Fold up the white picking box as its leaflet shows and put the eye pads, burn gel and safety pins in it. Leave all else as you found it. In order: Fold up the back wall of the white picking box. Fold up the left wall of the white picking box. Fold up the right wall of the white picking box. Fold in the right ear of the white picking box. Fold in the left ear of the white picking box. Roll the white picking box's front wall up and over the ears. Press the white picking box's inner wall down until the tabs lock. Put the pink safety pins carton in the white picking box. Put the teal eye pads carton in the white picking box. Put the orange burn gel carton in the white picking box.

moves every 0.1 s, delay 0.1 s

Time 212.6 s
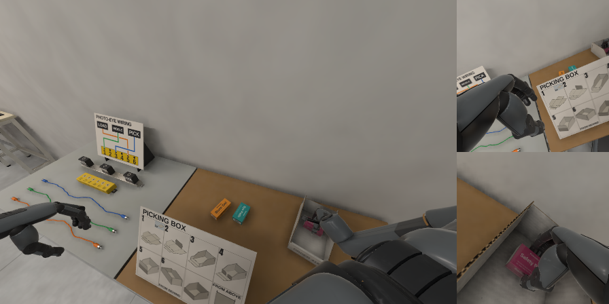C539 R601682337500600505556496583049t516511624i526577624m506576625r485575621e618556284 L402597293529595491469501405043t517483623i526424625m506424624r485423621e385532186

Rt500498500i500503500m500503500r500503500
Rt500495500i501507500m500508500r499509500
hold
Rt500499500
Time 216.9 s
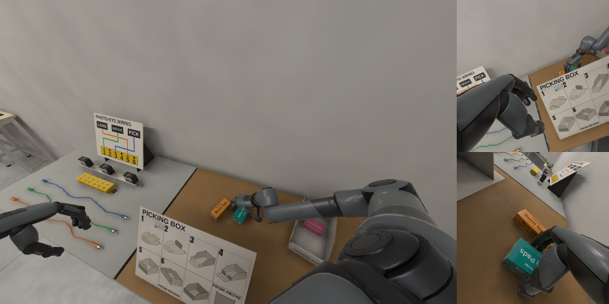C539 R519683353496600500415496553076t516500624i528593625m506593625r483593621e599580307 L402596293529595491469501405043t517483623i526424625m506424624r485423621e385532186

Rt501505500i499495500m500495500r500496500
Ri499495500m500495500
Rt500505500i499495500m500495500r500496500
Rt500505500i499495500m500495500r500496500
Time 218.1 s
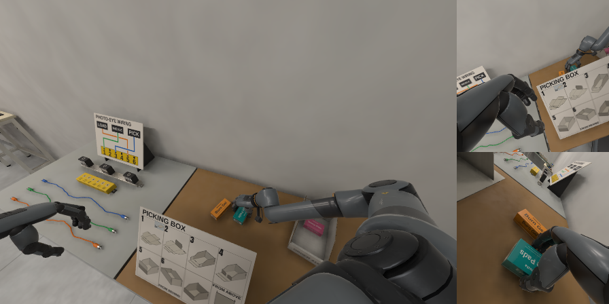C539 R519683353496600500415496553053t517510624i527580625m506579625r485578621e599580307 L402596293529595491469500405043t517483623i526424625m506424624r485423621e385532186

R500490501t501520498i499490499m500496499r500497499
R500482500m500495499r500496499
R500474500t500520497i499489499m500493499
R501470500r500497499
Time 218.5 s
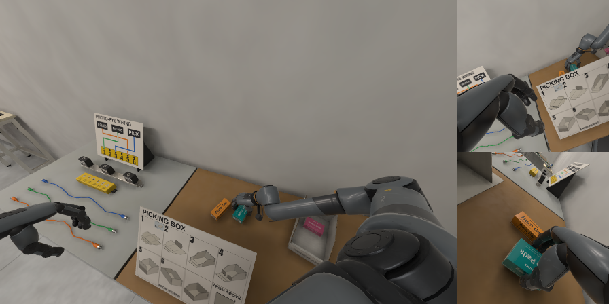C539 R519677353496600500415496553049t517512624i526579625m506579625r485578621e601574308 L402596293529595491469500405043t517483623i526424625m506424624r485423621e385532186

R501480500m500494499
R500493500t501519497
hold
hold
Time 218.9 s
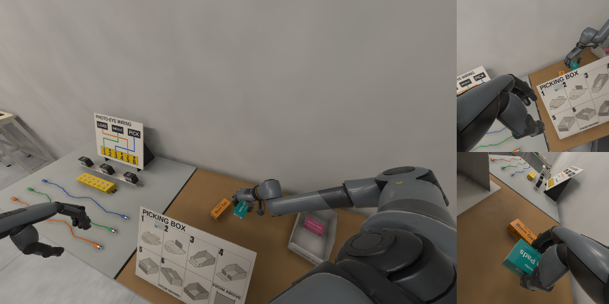C539 R519670354496600500415496553049t517513624i526578625m506578625r485578621e602570308 L402596293529595491469501405043t517483623i526424625m506424624r485423621e385532186

R520489497499512500500
R539478494499524500500
R547475492500529500500e527478465
R547475492501529500500e521470471
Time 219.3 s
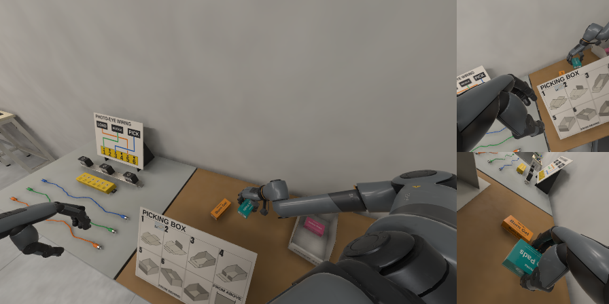C539 R529664352496600500430497571049t517513624i526578625m506578625r485578621e611564297 L402597293529595491469500405043t517483623i526424625m506424624r485423621e385532185

R547475492501529500500
R546476492500529500500
R544478489500529500500
R543481485500529500500
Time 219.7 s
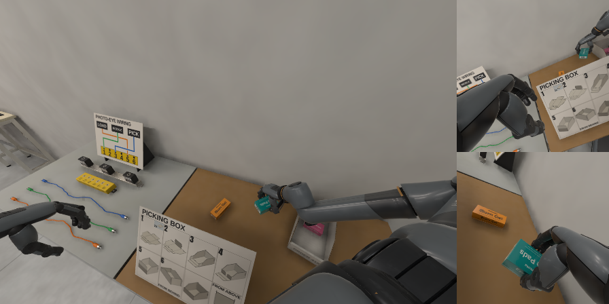C539 R549653348496600503467496594049t517513624i526578625m506578625r485578621e614543290 L402596293529595491469500405043t517483623i526424625m506424624r485423621e385532186

R541486481499528500500e470434518
R541490479499527500500
R543496476500526500500
R543504471500525499500
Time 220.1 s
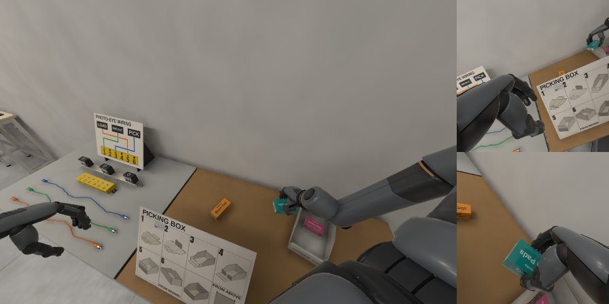C539 R566648340497600504508496600049t517513624i526578625m506578625r485578621e604521295 L402597293529595491469500405043t517483623i526424625m506424624r485423621e385532186

R541509468500525499500
R539512466500525500500
R534517469500523500500
R528520475499519499500
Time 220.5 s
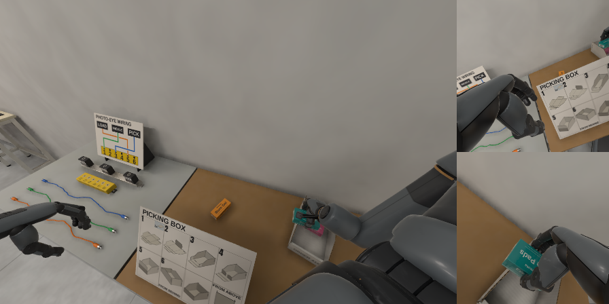C539 R584654325499600505548496588049t517513624i526578625m506578625r485578621e605523294 L402596293529595491469501405043t517483623i526424625m506424624r485423621e385532186

R517514485499511499500
hold
hold
hold
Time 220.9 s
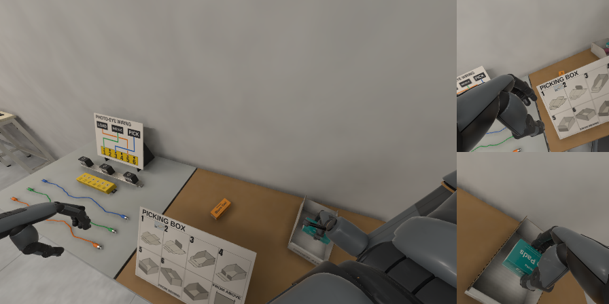C539 R588657321500600505556496583049t517513624i526578625m506578625r485578621e608526293 L402596293528595491469500405043t517483623i526424625m506424624r485423621e385532186

R498517502
R497535503
R498540502
R501538501t502519497i499489498r500498500
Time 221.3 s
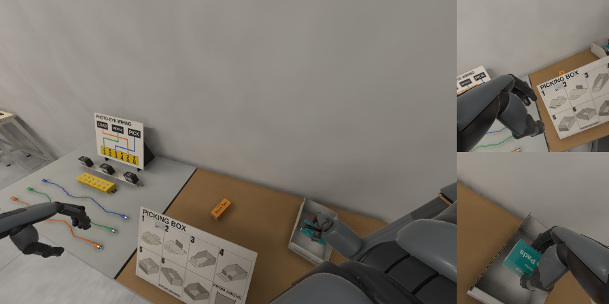C539 R588667322500600504556496583049t517513624i526578625m506578625r485578621e616543287 L402596293529595491469501405043t517483623i526424625m506424624r485423621e385532186

R502533501
R502525504
R506513512
R511505518
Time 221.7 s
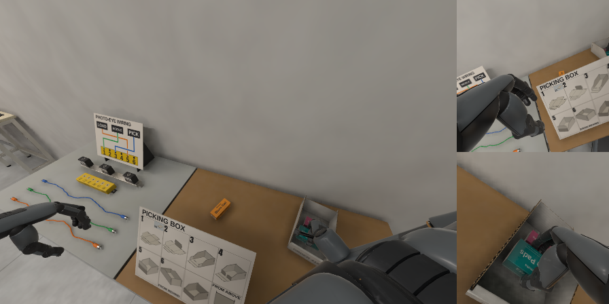C539 R588680324500600504556496583049t517512623i526578625m506578625r485578621e618556283 L402596293528595491469501405043t517483623i526424625m506424624r485423621e385532186

R513505518
R510507514t502515498i499492499m500496499
R506505508t500505500i500497500m500499500r500499500
Rt500499500i500501500m500501500r500501500
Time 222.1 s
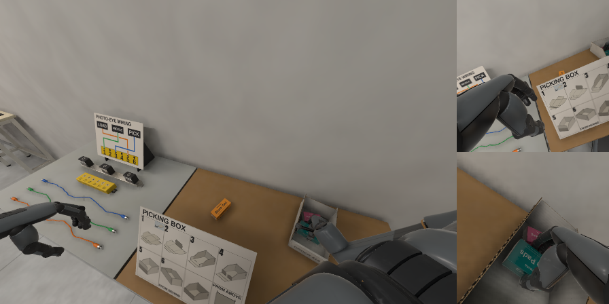C539 R593683331500600504556496583050t517511623i526578625m506578625r485578621e618557283 L402596293528595491469500405043t517483623i526424625m506424624r485423621e385532186

Rt500499500i500502500m500502500r500502500
Rt500499500i500502500m500502500r500503500
Rt500498500i500502500m500502500r500503500
Rt500495500i501506500m500506500r499507500
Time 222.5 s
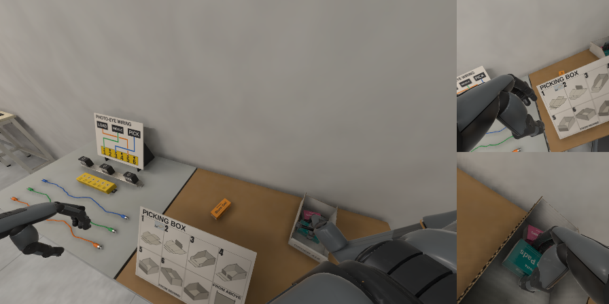C539 R593682331500600505556496583054t517510623i527580625m506580625r484580621e618557283 L402596293529595491469501405043t517483623i526424625m506424624r485423621e385532186

Ri501508500m500507500
Rt500498500m500505500
Ri500502500r500502500
R499499499502500499500t500501500
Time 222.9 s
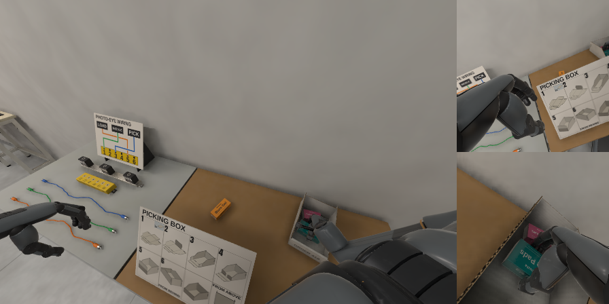C539 R593682331500600505556496583065t517506624i527587625m506587625r484586621e618557283 L402596293528595491469500405043t517483623i526424625m506424624r485423621e385532186

R499495497509500494500i500499500
R498492495516500489500
R498490494520500487500
R499491496520500487500
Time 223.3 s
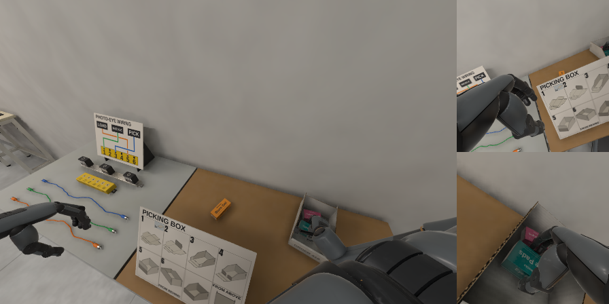C539 R593680330513596525554472579064t517506624i527587625m506587625r484587621e619564279 L402596293529595491469500405043t517483623i526424625m506424624r485423621e385532186

R503495504513500492500
R508498513505500497500
R511499517
R511499516
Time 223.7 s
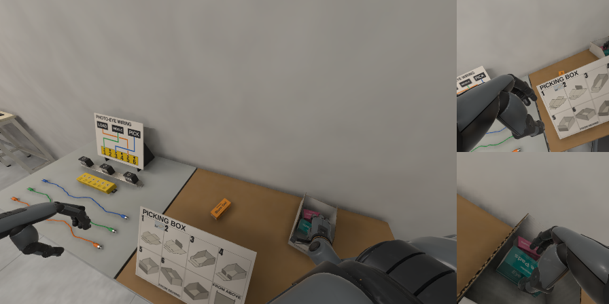C539 R596678334520591536551459575064t517506624i527587625m506587625r484587621e619568278 L402596293529595491469501405043t517483623i526424625m506424624r485423621e385532186

R506494508
R500491499
R498494497
R499498499
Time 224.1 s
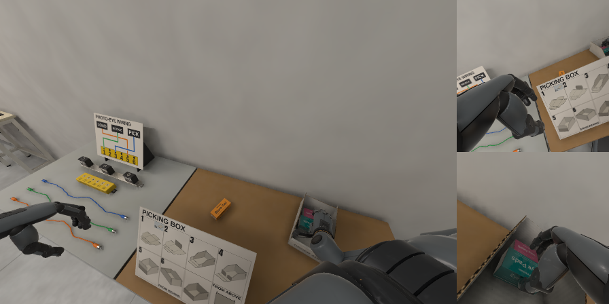C539 R597676336520591536551459575064t517506624i527587625m506587625r484587621e619565278 L402596293528595491469500405043t517483623i526424625m506424624r485423621e385532186

hold
hold
hold
hold
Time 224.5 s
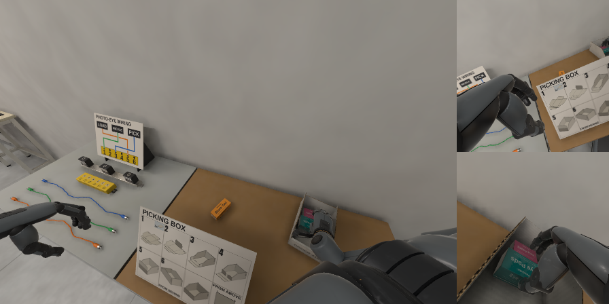C539 R597676336520591536551459575064t517506624i527587625m506587625r484587621e619565278 L402596293528595491469500405043t517483623i526424625m506424624r485423621e385532186

R500500499
R501500499
hold
R500500500
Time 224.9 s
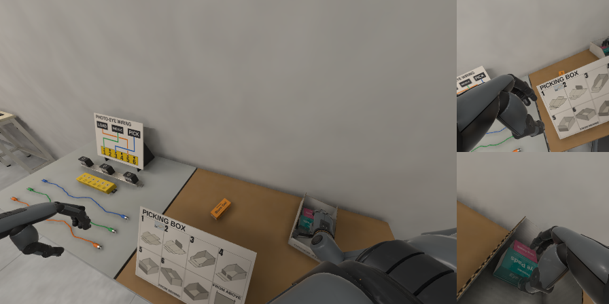C539 R598676336520591536551459575064t517506624i527587625m506587625r484587621e619565278 L402596293529595491469501405043t517483623i526424625m506424624r485423621e385532186

hold
R500496500
R500476501
R496458502500498500500
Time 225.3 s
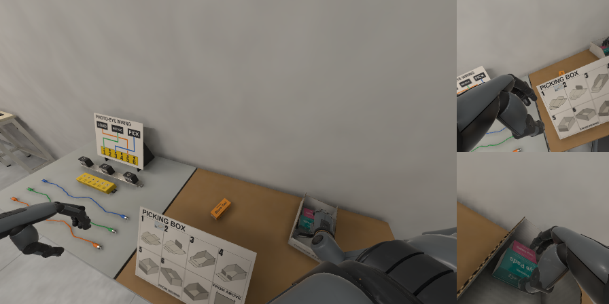C539 R597671336520591536552459575064t517506624i527587625m506587625r484587621e619561280 L402596293528595491469500405043t517483623i526424625m506424624r485423621e385532186

R482462505498492499500
R468476509495485499500i500501500m500501500r500501500
R456485514494480499500
R450491515494477499500t500499500r500501500
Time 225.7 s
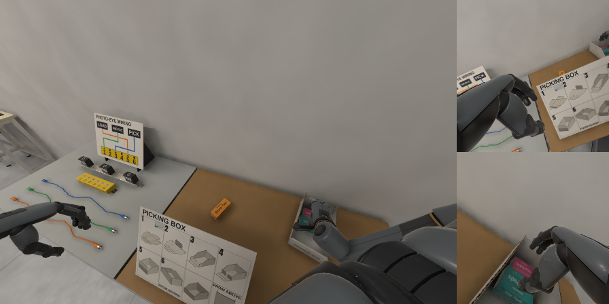C539 R582659340513593533531464588064t517506624i527587625m506587625r484588621e617547285 L402596293529595491469500405043t517483623i526424625m506424624r485423621e385532186

R448494515493476499500i500501500m500501500r500501500
R448495516493476499500t500498500i500501500m500501500r500501500
R447496515493476500500m500501500r500501500
R447498513493476500500t500499500
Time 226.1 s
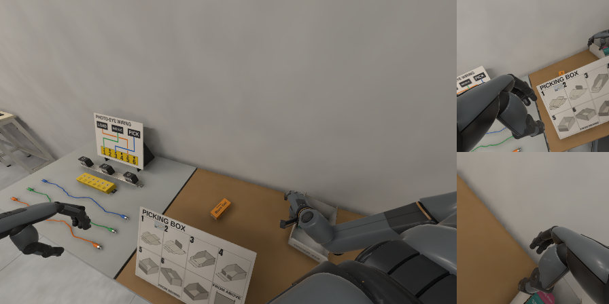C539 R559657346504596526496474596067t517505624i527588625m506588625r484588621e616550288 L402596293528595491469501405043t517483623i526424625m506424624r485423621e385532186

R447499512494478500500
R447500512494481500500e495524511
R448502510495482500500
R448504509495482500500
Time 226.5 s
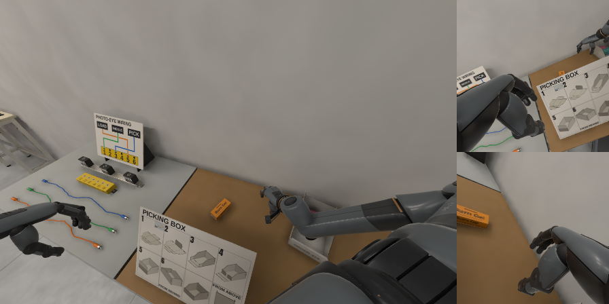C539 R537658350498598518467482593067t517505624i527588625m506588625r484589621e614561292 L402597293528595491469500405043t517483623i526424625m506424624r485423621e385532186

R448505507495483500500
R447505507495483500500
R447506508495482499500
R447506509495482499500
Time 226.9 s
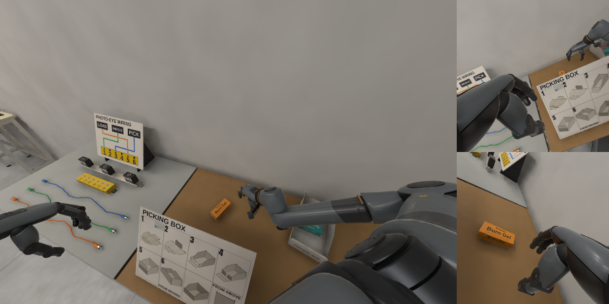C539 R514660353496599509443490582067t517505624i527588625m506588625r484589621e606574302 L402597293528595491469500405043t517483623i526424625m506424624r485423621e385532186

R446506510495482500500
R448508511495483500500
R458516509496487500500e467512526
R471522505498491500500
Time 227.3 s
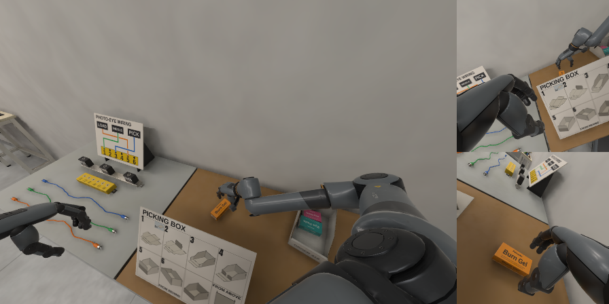C539 R496665357495600502427496569067t517505624i527588625m506589625r484589621e591581314 L402597293528595491469500405043t517483623i526424625m506424624r485423621e385532186

R485515502499495500500
R497505500
hold
hold
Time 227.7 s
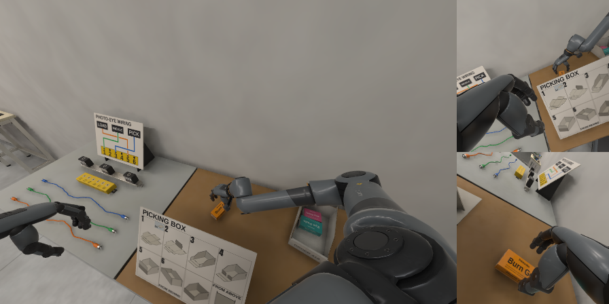C539 R492668357495600500424496565067t517505624i527588625m506589625r484589621e587583316 L402596293528595491469501405043t517483623i526424625m506424624r485423621e385532186

hold
hold
R499500501
hold
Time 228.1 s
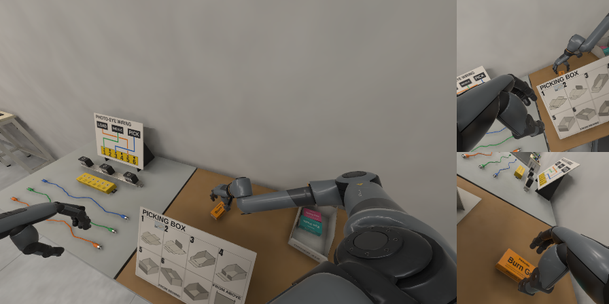C539 R492668357495600500424496565067t517505624i527588625m506589625r484589621e587583316 L402597293529595491469500405043t517483623i526424625m506424624r485423621e385532186

hold
hold
R501518501500499500500
R502535503
